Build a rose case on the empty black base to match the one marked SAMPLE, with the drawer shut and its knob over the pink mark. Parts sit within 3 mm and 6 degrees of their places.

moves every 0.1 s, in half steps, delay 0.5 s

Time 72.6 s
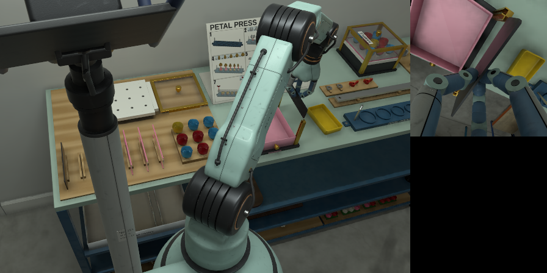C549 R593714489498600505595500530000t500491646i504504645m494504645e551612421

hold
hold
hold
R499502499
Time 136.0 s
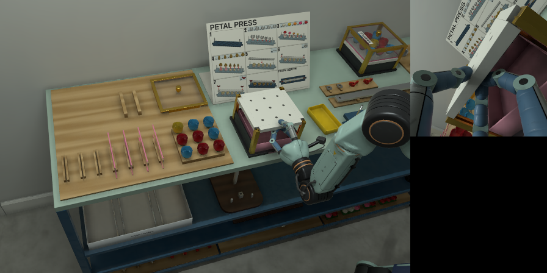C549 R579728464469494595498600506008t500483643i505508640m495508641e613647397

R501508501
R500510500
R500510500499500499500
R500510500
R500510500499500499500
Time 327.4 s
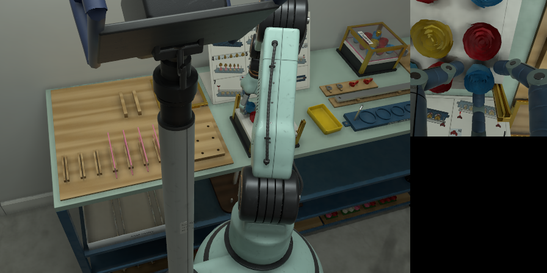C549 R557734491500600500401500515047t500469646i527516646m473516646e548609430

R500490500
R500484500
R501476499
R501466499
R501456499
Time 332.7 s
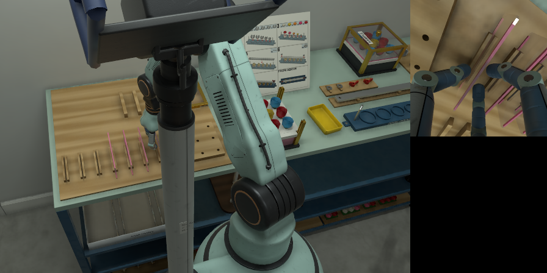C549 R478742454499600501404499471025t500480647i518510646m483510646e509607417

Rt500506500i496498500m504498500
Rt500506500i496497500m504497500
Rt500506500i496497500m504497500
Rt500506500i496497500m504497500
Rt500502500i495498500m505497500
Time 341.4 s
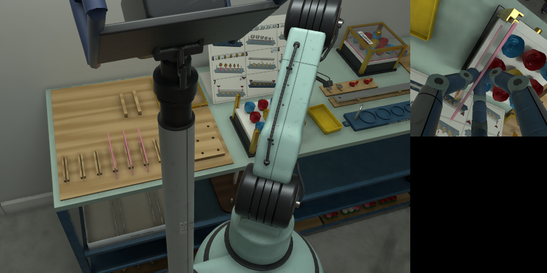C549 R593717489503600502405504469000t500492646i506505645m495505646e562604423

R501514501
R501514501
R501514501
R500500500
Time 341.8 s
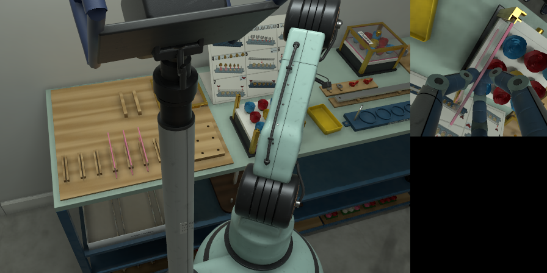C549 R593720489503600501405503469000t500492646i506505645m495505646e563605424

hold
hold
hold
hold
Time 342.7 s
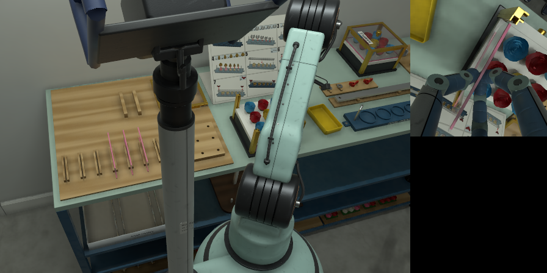C549 R593721489504600501405504469000t500492646i506505645m495505646e563606425

R498482504486500497500
R500480506482500495500
R498478507479498492500
R498478504478500493500
R497482503479500495500
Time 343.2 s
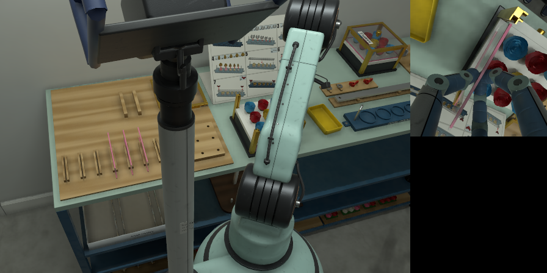C549 R593720489505600500405505469000t500492646i506506645m495505646e562606425

R500486503482500495500
R501490499485500495500
R500492497489500497500
R500496497
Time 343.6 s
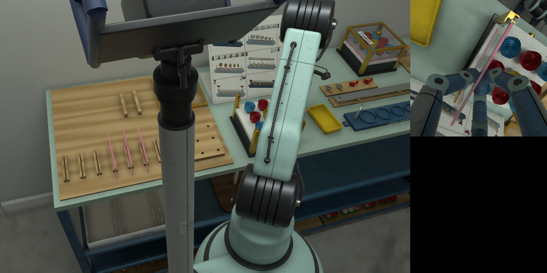C549 R593716490509599488405505468000t500492646i505505645m495505646e561609428

R500500497497500500500
hold
hold
hold
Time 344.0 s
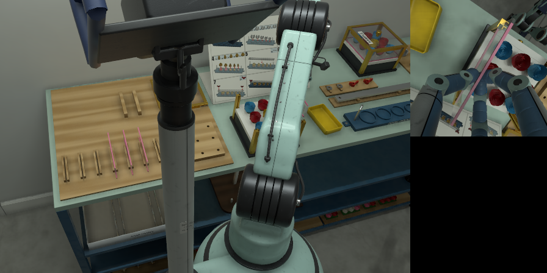C549 R593712490513596474405504468000t500492646i505505645m495505646e561614432

R500502500499500499500
R500504500496500498500
R499506501496502498500
R500508503
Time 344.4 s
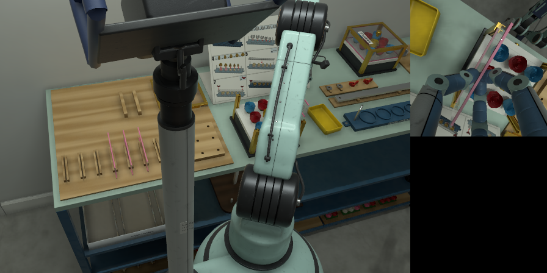C549 R593712489513595472405504468000t500492646i505505645m495505646e561614433

R500508500
R500508500
R499508501
R498504504
R498500504
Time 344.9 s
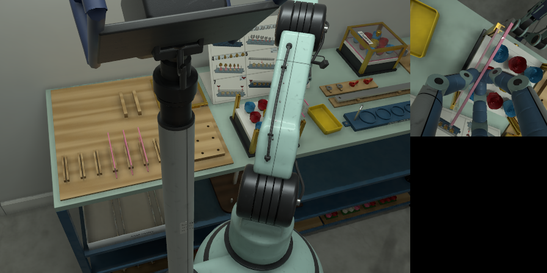C549 R593713489514594470405504468000t500492646i505505645m495505646e561615434

R500500503
hold
R500500500503500500500
R500502500
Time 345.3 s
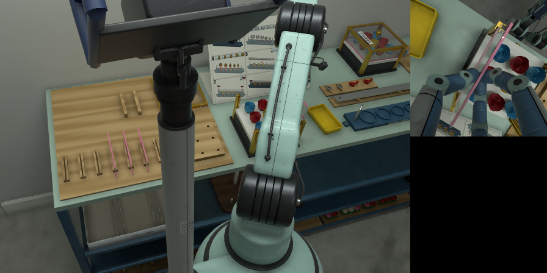C549 R592715490514594469405504468000t500492646i505505645m495505646e561616435

R500504500503500500500
R500506500
R500508500501500501500
R500508500
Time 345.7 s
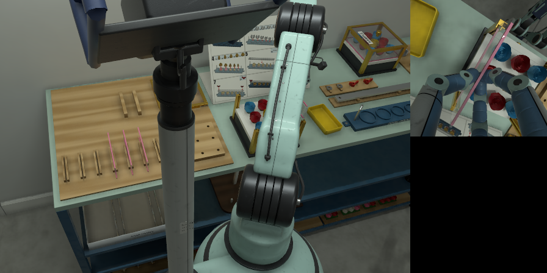C549 R592715490514594470405504468000t500492646i506505645m495505646e561616435

hold
hold
hold
R500502500503498500500
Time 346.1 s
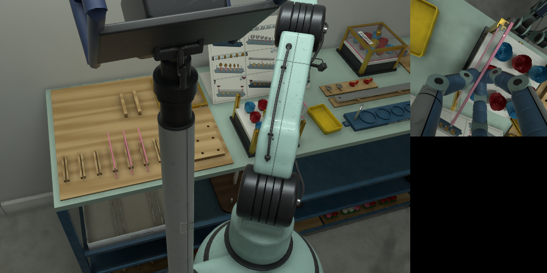C549 R592715490514595471405505469000t500492646i506505645m495505646e561616434

R500506497506498500500
R501510499
R501512499504500502500
R501512499504500502500
R501510499
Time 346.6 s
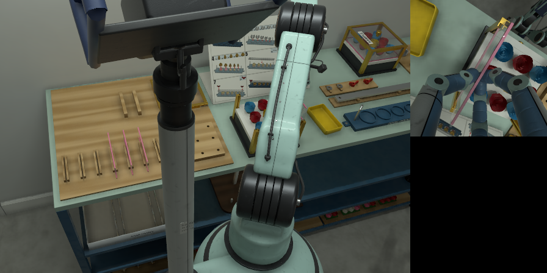C549 R592716490513595471405504469000t500492646i506505645m495505646e561616435

R500510500
R500510500501500501500
R500512500
R500512500
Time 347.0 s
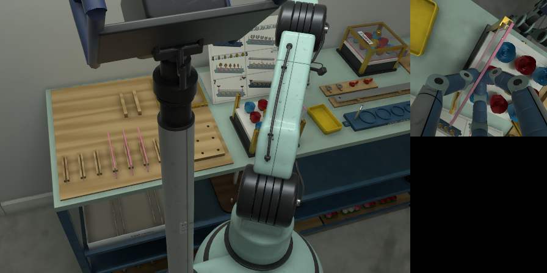C549 R593718490513596475405504468000t500492646i505505645m495505646e561615434

R500512500
R500510500501500499500
R501510499
R501510499
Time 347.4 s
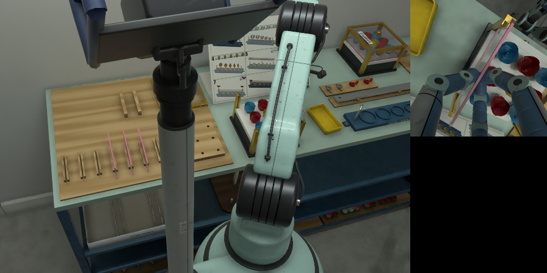C549 R593720490512596476405504468000t500492646i505505645m495505646e561615434

R503512500
R501512501
R500512500501500501500
R500512500
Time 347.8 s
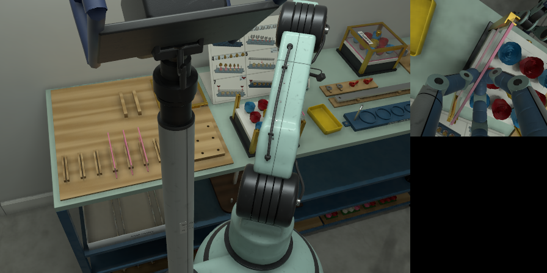C549 R593723489512596477405504468000t500492646i505505645m495505646e562616434

R501512499
R500510500
R501508501
hold
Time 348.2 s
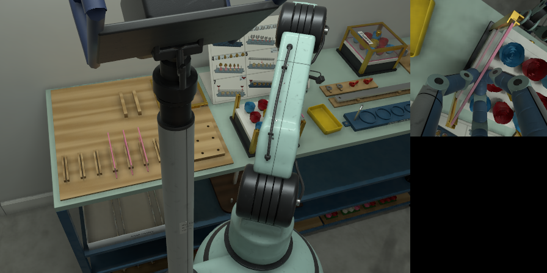C549 R593726489512596477405504468000t500492646i505505645m495505646e562617435

R500500500
hold
hold
hold
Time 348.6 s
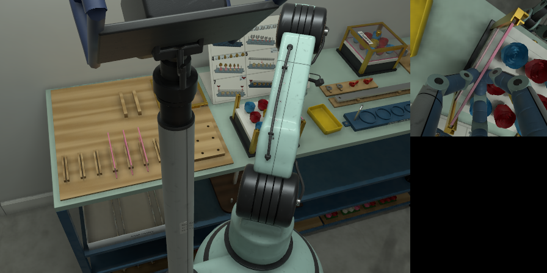C549 R593728489512597477405504468000t500492646i505505645m495505646e562618436

hold
hold
Rt500516491i483488487m518488486
Rt500507497i492495496m508495495
Rt500499500i501500500m499500500
Rt500497500i502501500m498501500
R500502500t500497500i502501500m497501500
Rt500498499
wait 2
Rt500497500i503501499m497502499
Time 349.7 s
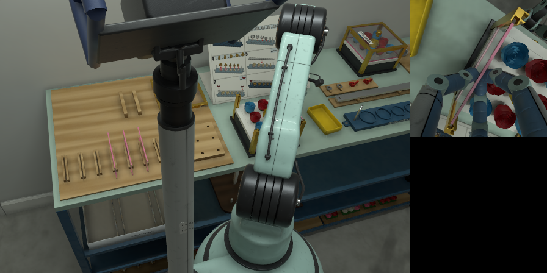C549 R593728489512597477405504468003t500490647i506506645m494506647e562618436

Rt500493501i509503500m492503500
R497500500t500496501i507501501m495501500
R497498500t500495501i507502502m493502501
R497494500t500497500
R499488499
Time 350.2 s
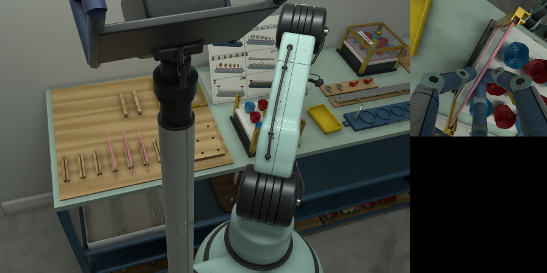C549 R593728489512597477405504468007t500488646i508507645m492507646e562618436

R499480499
R500468500
R501460501
R503470500
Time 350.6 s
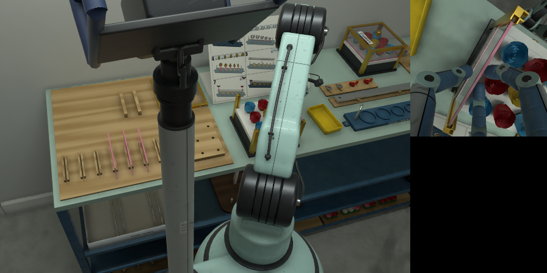C549 R592728489512597477405504468022t500481647i516509646m484510646e562618436

hold
R500498500
hold
hold
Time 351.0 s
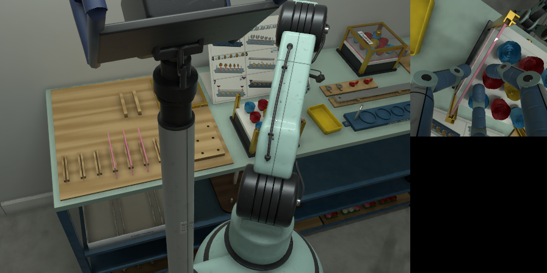C549 R592722489512597477405504468024t500480647i517510647m482510647e561616434

R492494497
R479486495
R462478488
R447476483503500500500
R429482478506500503500
